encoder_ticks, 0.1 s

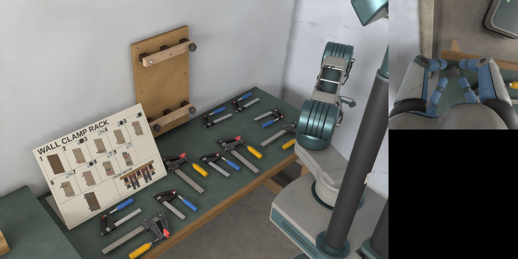R joints 15 43 60 73 0 47 -121, 468 -453 37, 0 0 -100, 47 88 0, 46, tips 0 -32 157, 33 0 157, 0 32 157, -32 0 157. Torso joints 557. Base. Camera -404 855 1119, 65 -45 -61, -57 -83 0
2224,2541,2732,2879,2048,2583,675,46,0,-32,157,33,0,157,0,32,157,-32,0,157,557,0,0,2048

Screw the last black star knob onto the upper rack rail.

2228,2537,2748,2873,2047,2570,677,46,0,-32,157,33,0,157,0,33,157,-32,0,157,557,0,0,2048
